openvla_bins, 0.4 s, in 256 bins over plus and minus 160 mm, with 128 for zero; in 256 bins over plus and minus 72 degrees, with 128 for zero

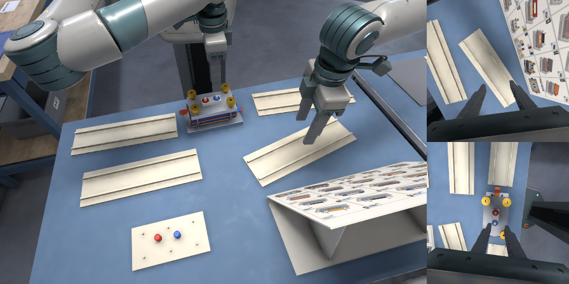R 6 -178 666, 5 57 82, -14 -81 57, 37. L 240 -37 586, 5 57 82, 1 82 -57, 68. Base. Camera 603, -5 -57 -82

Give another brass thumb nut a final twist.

146 119 145 125 95 81 73 128 128 128 128 128 128 135 128 128 128
